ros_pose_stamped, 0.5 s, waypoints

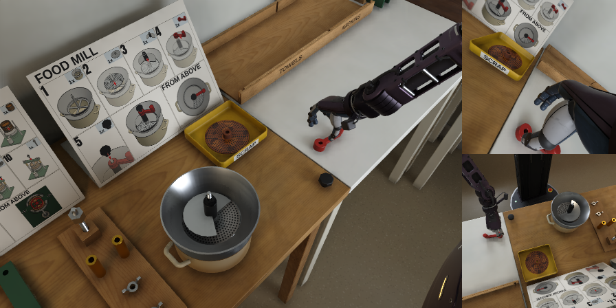R 419 -396 92, 3 7 -100, 97 -23 1, 47, tips 12 10 104, 20 69 106, 5 69 105, -8 34 55, -18 33 50. Base. Camera 189 223 804, 39 -47 -79, -77 -64 0
pose: {position: {x: 0.4192, y: -0.3959, z: 0.0916}, orientation: {x: -0.782, y: -0.622, z: -0.034, w: 0.020}}
gripper: {position: 0.0467}
thumb: {thumb_x: 0.0123, thumb_y: 0.0097, thumb_z: 0.1042}
index: {index_x: 0.0202, index_y: 0.0690, index_z: 0.1055}
middle: {middle_x: 0.0049, middle_y: 0.0689, middle_z: 0.1049}
ring: {ring_x: -0.0081, ring_y: 0.0342, ring_z: 0.0552}
little: {little_x: -0.0176, little_y: 0.0325, little_z: 0.0502}
base: {forward: 0.0000, left: 0.0000, turn_left: 0.000}

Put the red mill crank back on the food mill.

pose: {position: {x: 0.4195, y: -0.4159, z: 0.0322}, orientation: {x: -0.783, y: -0.621, z: -0.034, w: 0.018}}
gripper: {position: 0.0469}
thumb: {thumb_x: 0.0124, thumb_y: 0.0098, thumb_z: 0.1042}
ring: {ring_x: -0.0081, ring_y: 0.0343, ring_z: 0.0544}
little: {little_x: -0.0174, little_y: 0.0325, little_z: 0.0503}
